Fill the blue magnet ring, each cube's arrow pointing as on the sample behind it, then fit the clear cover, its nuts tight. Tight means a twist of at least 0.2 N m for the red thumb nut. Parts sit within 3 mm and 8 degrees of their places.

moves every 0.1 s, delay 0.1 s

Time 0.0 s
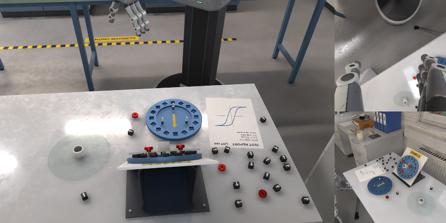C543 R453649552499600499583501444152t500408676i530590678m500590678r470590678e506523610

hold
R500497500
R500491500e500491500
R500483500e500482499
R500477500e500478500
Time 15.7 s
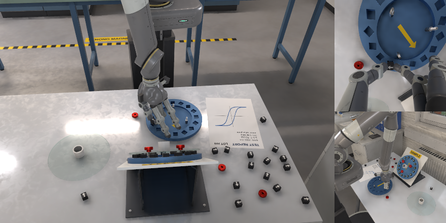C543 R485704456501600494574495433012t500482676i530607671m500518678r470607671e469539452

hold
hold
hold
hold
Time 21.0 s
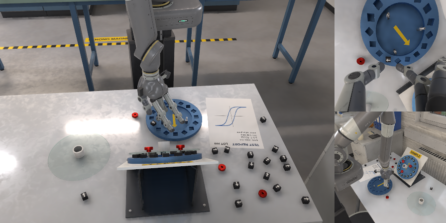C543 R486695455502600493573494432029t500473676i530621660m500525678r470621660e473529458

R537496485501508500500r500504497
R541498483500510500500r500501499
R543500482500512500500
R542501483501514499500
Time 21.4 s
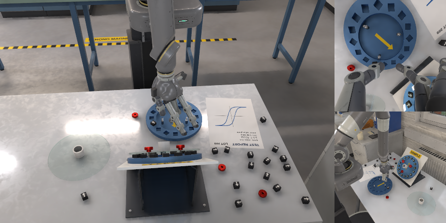C543 R501693449501600493564494423029t500473676i530624657m500525678r470625657e490527459

R542502483500514499500
R541501483500514500500
R541501482500514500500
R543501480500514500500e551510517
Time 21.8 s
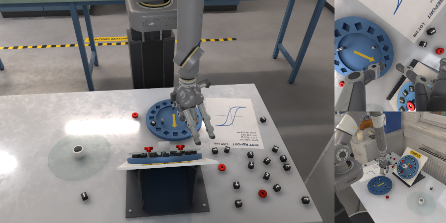C543 R520694441500600494546495411029t500473676i530624657m500525678r470625657e514529463

R541501477500515500500e546513517
R539501473501516499500e546517518
R539501471501517499500e544521518
R540501471500517500500e540523517
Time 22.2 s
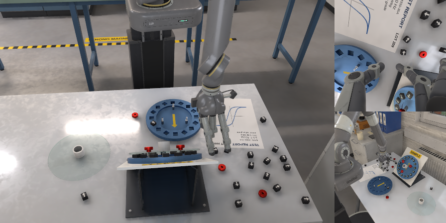C543 R538694431500600495523496403029t500473676i530624657m500525678r470625657e537535471

R539501472500517500500e535525515
R539500472500516500500
R538499471500516500500
R536498471500516499500
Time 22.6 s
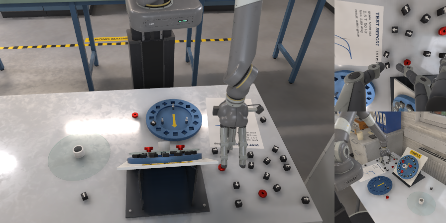C543 R556694418498600497497497400029t500473676i530624657m500525678r470625657e553547478

R535500471500515499500
R534501472500513499500
R534503474500511500500
R533503475500510500500
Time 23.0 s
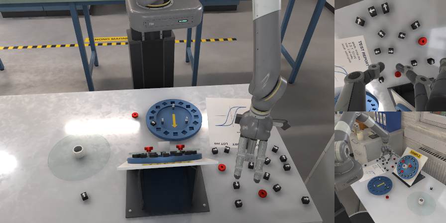C543 R572694405498600499474498403029t500473676i530624657m500525678r470625657e560559478

R529505478500509499500
R524508479500508499500
R517514485500506499500
R509520492499505499500
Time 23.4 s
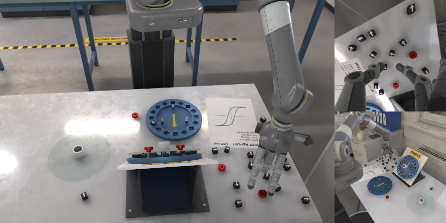C543 R585697395497600500460499408029t500473676i530624657m500525678r470625657e562574475

R503521497499504499500
R501518498
R500515498499501499500
R499513500
